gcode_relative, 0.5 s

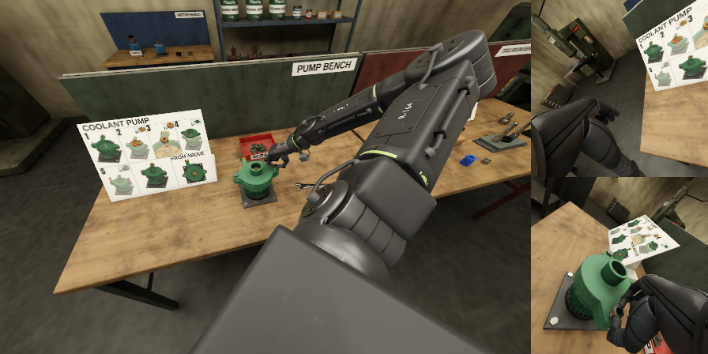R 340 -488 125, 7 2 -100, 94 33 7, 6, tips 14 25 90, 15 50 92, 6 37 53, -8 35 47, -18 35 43. L 559 102 305, 0 0 -100, -100 0 0, 81, tips 13 10 103, 18 -89 104, 3 -90 105, -11 -90 102, -24 -88 86. Base. Head -56 48. Camera 97 -67 599, 38 -56 -74, -83 -56 0

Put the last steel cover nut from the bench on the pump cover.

T1 G91 G1 X-2.3 Y0.0 Z-1.3 A2.7 B0.8 C-29.3 S0.0
T1 M100 (thumb) 0.2 1.0 -0.4
T1 M100 (index) -0.1 -1.7 -1.2
T1 M100 (ring) 0.1 0.8 -0.9
